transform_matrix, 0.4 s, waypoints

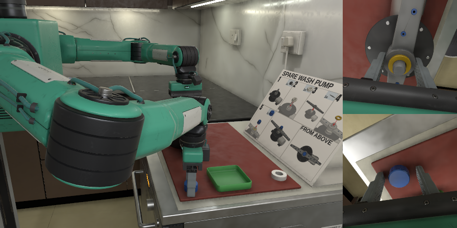R 502 -300 22, 0 0 -100, 26 97 0, 60. L 571 0 120, 0 0 -100, -100 4 0, 53. Base. Camera 298 -899 425, 23 92 -31, 97 -24 1
right matrix: -0.966 0.257 -0.001 0.502 0.257 0.966 0.000 -0.300 0.001 0.000 -1.000 0.022; gripper: 0.060
left matrix: -0.045 -0.999 0.002 0.571 -0.999 0.045 -0.003 0.000 0.003 -0.003 -1.000 0.120; gripper: 0.053
base: 0.000 0.000 0.000

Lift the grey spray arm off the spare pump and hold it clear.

left matrix: -0.045 -0.999 0.000 0.571 -0.999 0.045 0.001 0.000 -0.001 0.000 -1.000 0.125; gripper: 0.043
